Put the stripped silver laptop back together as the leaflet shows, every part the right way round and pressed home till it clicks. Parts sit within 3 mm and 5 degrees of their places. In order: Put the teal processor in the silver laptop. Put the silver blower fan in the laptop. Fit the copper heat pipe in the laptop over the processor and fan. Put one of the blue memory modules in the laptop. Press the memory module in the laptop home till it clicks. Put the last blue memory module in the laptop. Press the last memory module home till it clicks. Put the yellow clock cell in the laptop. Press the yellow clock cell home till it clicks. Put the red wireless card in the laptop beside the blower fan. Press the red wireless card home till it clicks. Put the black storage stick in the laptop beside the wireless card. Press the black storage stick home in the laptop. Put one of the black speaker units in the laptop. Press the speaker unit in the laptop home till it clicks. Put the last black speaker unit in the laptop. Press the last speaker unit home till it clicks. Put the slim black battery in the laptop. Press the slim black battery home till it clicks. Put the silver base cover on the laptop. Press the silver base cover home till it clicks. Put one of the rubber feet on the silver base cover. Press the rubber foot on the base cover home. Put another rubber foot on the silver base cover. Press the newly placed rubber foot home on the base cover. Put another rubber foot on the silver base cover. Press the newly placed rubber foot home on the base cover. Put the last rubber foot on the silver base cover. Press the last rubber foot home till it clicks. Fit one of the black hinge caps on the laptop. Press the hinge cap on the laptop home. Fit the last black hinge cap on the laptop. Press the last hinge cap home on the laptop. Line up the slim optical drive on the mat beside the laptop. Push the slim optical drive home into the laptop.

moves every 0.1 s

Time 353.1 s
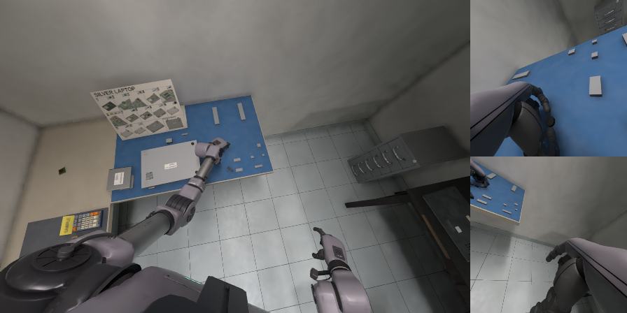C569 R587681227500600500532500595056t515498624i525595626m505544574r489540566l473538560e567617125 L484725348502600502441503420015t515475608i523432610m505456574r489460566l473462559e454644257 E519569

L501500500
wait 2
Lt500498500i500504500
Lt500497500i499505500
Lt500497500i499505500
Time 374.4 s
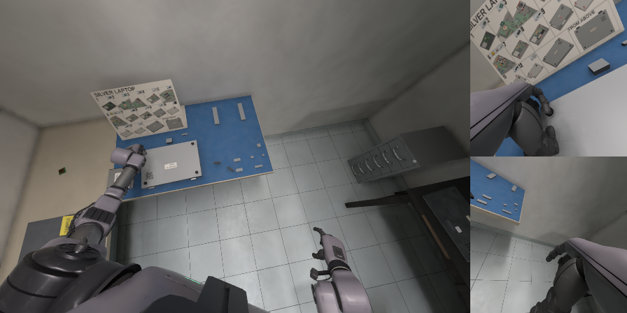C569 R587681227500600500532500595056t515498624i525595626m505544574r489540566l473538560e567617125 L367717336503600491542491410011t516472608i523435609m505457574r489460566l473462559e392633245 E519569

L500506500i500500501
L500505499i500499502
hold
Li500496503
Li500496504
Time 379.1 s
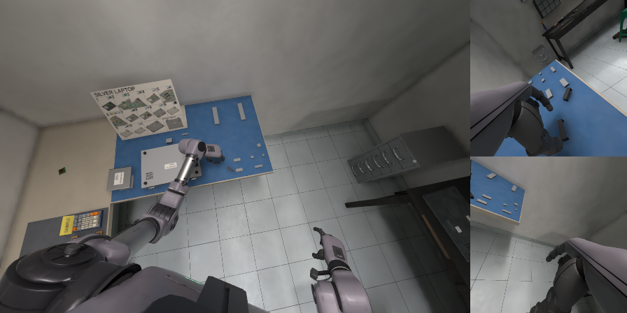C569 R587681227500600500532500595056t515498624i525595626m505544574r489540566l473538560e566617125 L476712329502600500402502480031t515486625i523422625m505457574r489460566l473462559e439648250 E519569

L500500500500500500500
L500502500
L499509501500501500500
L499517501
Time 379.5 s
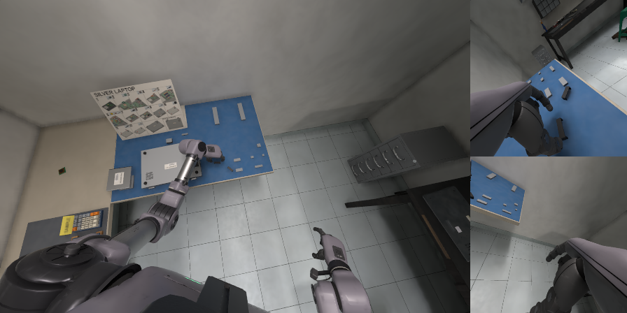C569 R587681227500600500532500595056t515498624i525595626m505544574r489540566l473538560e567617125 L476714329502600500402502481031t515486625i523422625m505457574r489460566l473462559e439647250 E519569

L499519502500501500500
L500516501
L500512501
L500509499
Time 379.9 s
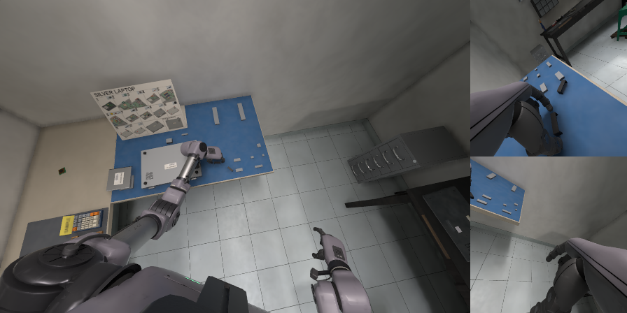C569 R587681227500600500532500595056t515498624i525595626m505544574r489540566l473538560e567617125 L476720329502600500402502481031t515486625i523422625m505457574r489460566l473462559e440647253 E519569

hold
hold
hold
Lt500496500i500503500
Lt500495500i499505500
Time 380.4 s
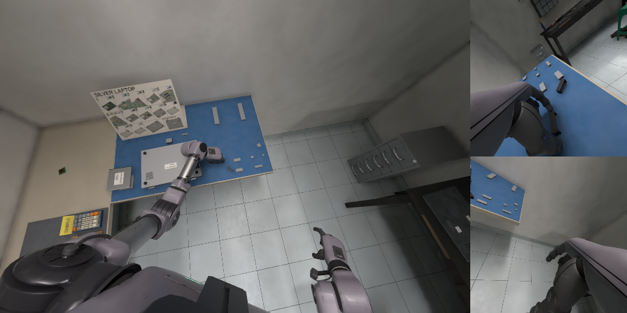C569 R587681227500600500532500595056t515498624i525595626m505544574r489540566l473538560e567617125 L476721329502600500402502481030t515485625i523422625m505457574r489460566l473462559e440647253 E519569

Lt500495500
Lt500495500i499505500
Lt500496500i499504500
Lt500496500i499504500
Lt500499500i500501500
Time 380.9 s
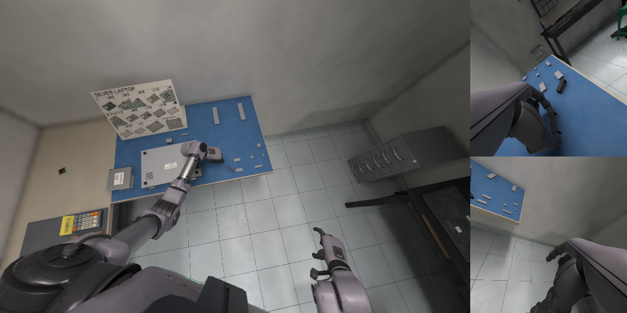C569 R587681227500600500532500595056t515498624i525595626m505544574r489540566l473538560e567617125 L476721329502600500402502481021t515479625i523429626m505457574r489460566l473462559e440647253 E519569

Lt501490498i499510498m500500498r500500498l500500499
Lt502480495i499519495m500500497r500500497l500500497
Lt502474492i498524491m500500497r500500497
L500499500m500500497r500500497l500500498
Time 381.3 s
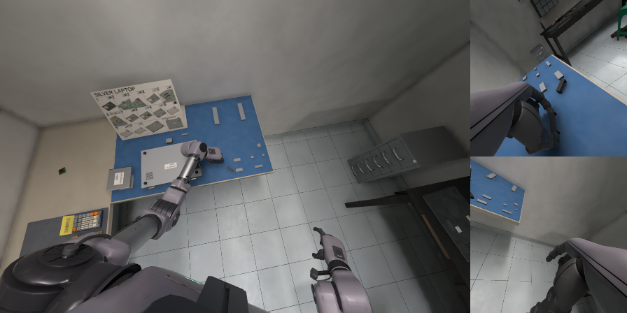C569 R587681227500600500532500595056t515498624i525595626m505544574r489540566l473538560e567617125 L476721329502600500402502481018t513476624i522431625m505457571r489460563l473462556e440647253 E519569

L500497500t505474492i498526491m500500497r500500497l500500498
L500493500m500500497r500500497l500500498
L500488500m500500497r500500497l500500498
L500484500
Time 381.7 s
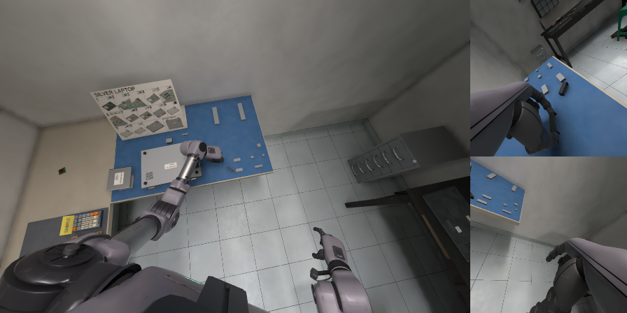C569 R587681227500600500532500595056t515498624i525595626m505544574r489540566l473538560e567617125 L476718329502600500402502481018t513476624i522430625m505456568r489460560l473462554e440647252 E519569

L500482500m500500497r500499497l500499498
L500485500
Lm500500497l500499498
Lt507474493m500499498r500499499
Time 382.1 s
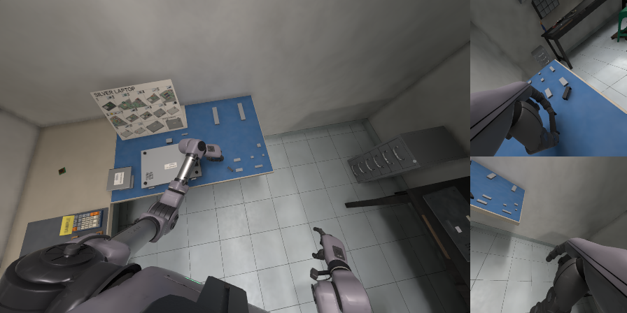C569 R587681227500600500532500595056t515498624i525595626m505544574r489540566l473538560e567617125 L476713329502600500402502481018t513476624i522430625m505456564r488459557l473461552e439647250 E519569

hold
Lt506474492m500499499r500498499l500499499
L498494500500498500500
L495485498500495500500
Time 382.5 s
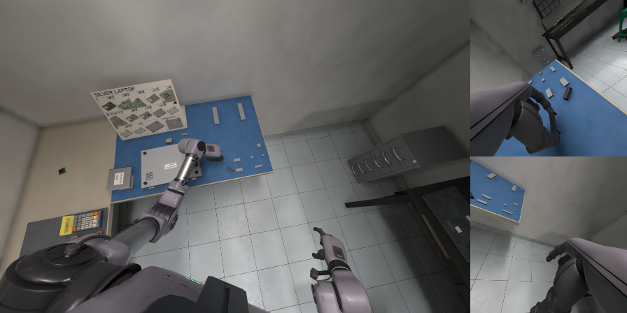C569 R587681227500600500532500595056t515498624i525595626m505544574r489540566l473538560e567617125 L476712329502600500402502480019t514476624i522430625m505455563r488457556l472460551e439647250 E519569

L489482495500489500500
L483487491499482500500
L477493488499475500500
L472497487500470500500
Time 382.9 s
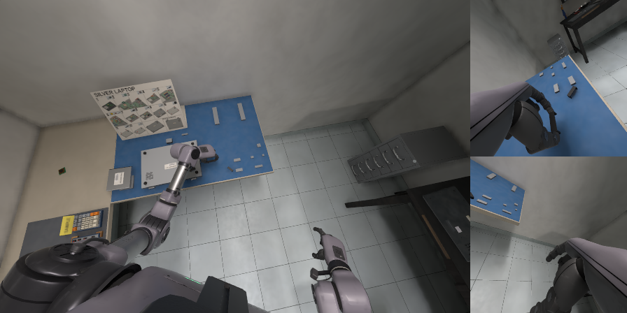C569 R587681227500600500532500595056t515498624i525595626m505544574r489540566l473538560e567617125 L468706326501600500412501453018t514476624i522430625m505455563r488457556l472460551e432649240 E519569

L469500486500468500500
L468501485500466500500
L469500486500467500500
L469500486500466501500
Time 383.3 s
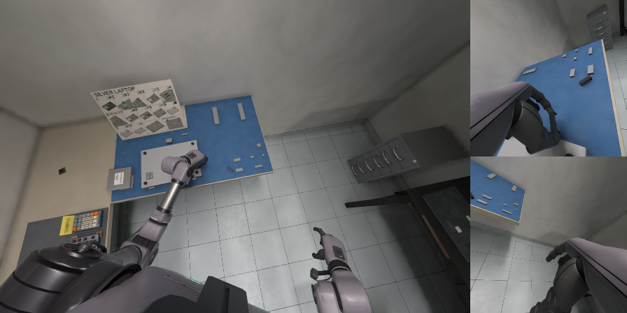C569 R587681227500600500532500595056t515498624i525595626m505544574r489540566l473538560e567617125 L457706320502600500439501421018t514476624i522430625m505455563r488457556l472460551e425649224 E519569

L469501486500467501500
L470501486500467501500
L470501485500466501500
L470501485500466501500
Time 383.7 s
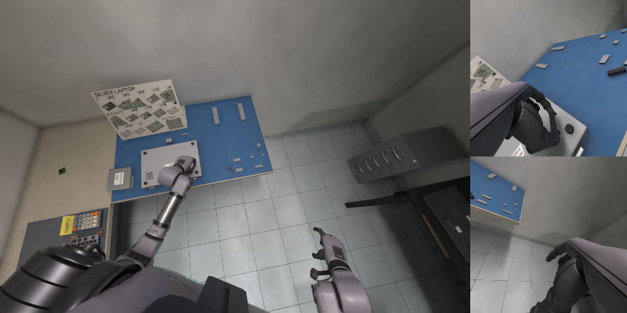C569 R587681227500600500532500595056t515498624i525595626m505544574r489540566l473538560e567617125 L442706314501600500489500401018t514476624i522430625m505455563r488457556l472460551e423648212 E519569

L469501485499466501500
L469501486499467501500
L468501487500466501500
L469501486500466501500
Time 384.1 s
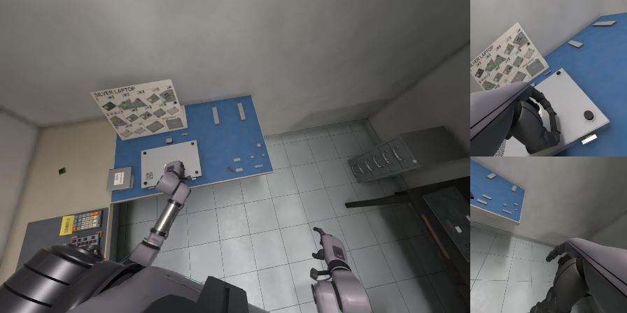C569 R587681227500600500532500595056t515498624i525595626m505544574r489540566l473538560e567617125 L429706308501600500536500407018t514476624i522430625m505455563r488457556l472460551e421646206 E519569

L468501485500466501500
L468501485499466501500
L468501485499466501500
L469501486499466501500
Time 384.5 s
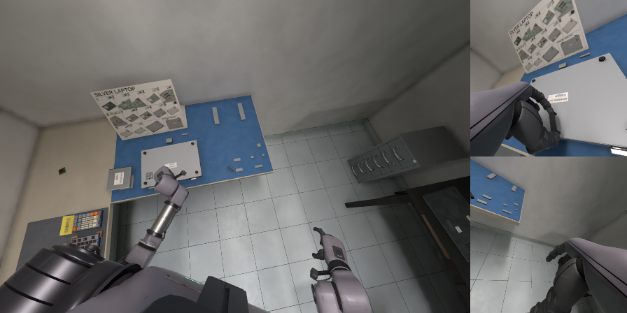C569 R587681227500600500532500595056t515498624i525595626m505544574r489540566l473538560e567617125 L416706302501600501575500434018t514476624i522430625m505455563r488457556l472460551e419645205 E519569

L469501486499466501500
L468501486499466501500
L468501486499466501500
L468501485498465501500
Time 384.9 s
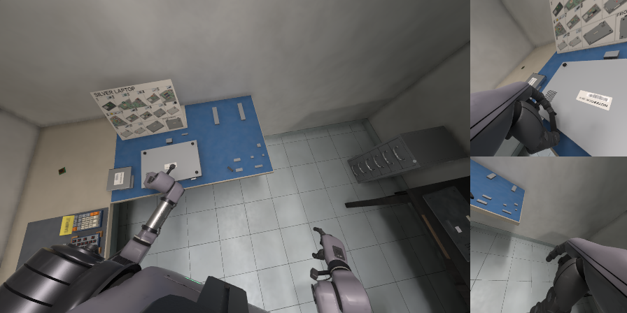C569 R587681227500600500532500595056t515498624i525595626m505544574r489540566l473538560e567617125 L403706296501600501597500477018t514476624i522430625m505455563r488457556l472460551e414644209 E519569

L468501485498466501500
L469500486499467501500
L470502487499468501500
L473505488499470500500
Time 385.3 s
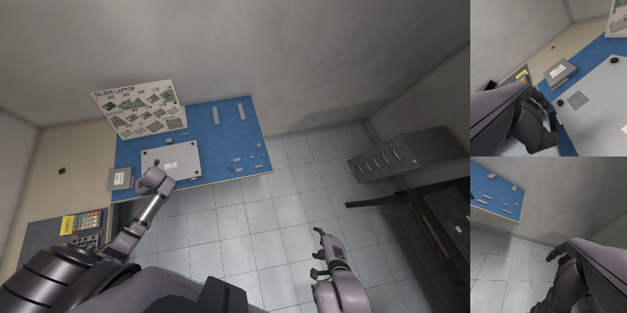C569 R587681227500600500532500595056t515498624i525595626m505544574r489540566l473538560e567617125 L392706291499600502599500517018t514476624i522430625m505455563r488457556l472460551e405642215 E519569

L479512490499476500500
L486519493498484500500
L493519496499492500500
L498510499499497500500t506474492l500499500
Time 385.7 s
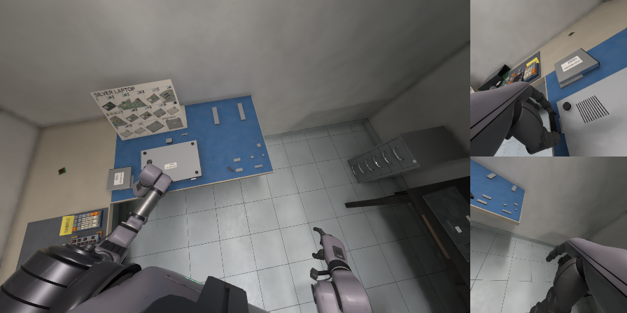C569 R587681227500600500532500595056t515498624i525595626m505544574r489540566l473538560e567617125 L386713288499600500591500541018t514476624i522430625m505455563r488457556l472460551e403642220 E519569

hold
L500500500500500500500
hold
hold
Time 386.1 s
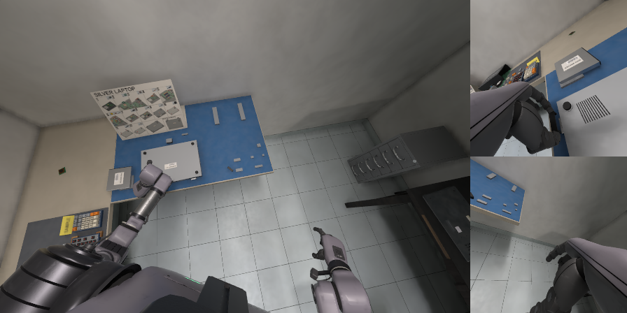C569 R587681227500600500532500595056t515498624i525595626m505544574r489540566l473538560e567617125 L386713288499600500591501542019t515476624i523430625m505455563r488457556l472459551e403642220 E519569

L500502499500502500500
L500505498500503500500
L500507499
L500507500
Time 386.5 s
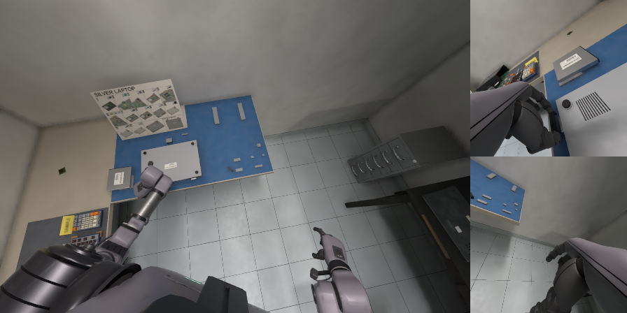C569 R587681227500600500532500595056t515498624i525595626m505544574r489540566l473538560e567617125 L386715287499600500592501539019t515476624i523430625m505455563r488457556l472459551e404642219 E519569

L499506502
L499506502
L500505501
L501505501
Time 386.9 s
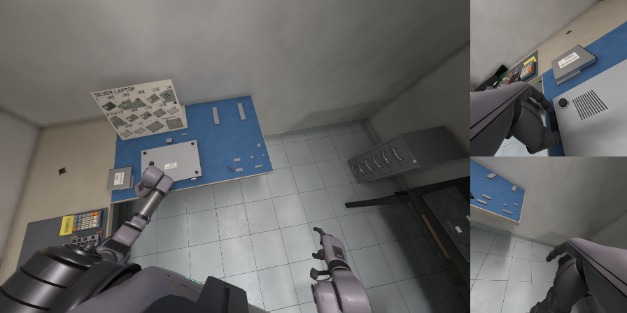C569 R587681227500600500532500595056t515498624i525595626m505544574r489540566l473538560e566617125 L385718288499600500592501539019t515476624i523430625m505455563r488457556l472459551e405643220 E519569

hold
hold
hold
L500502500
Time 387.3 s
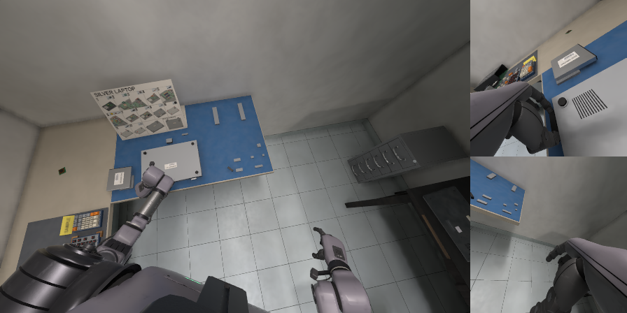C569 R587681227500600500532500595056t515498624i525595626m505544574r489540566l473538560e567617125 L385718288499600500592501539019t515476624i523430626m505455563r488457556l472459551e406643221 E519569

L500504500
L500504501
L500504501
L500505501
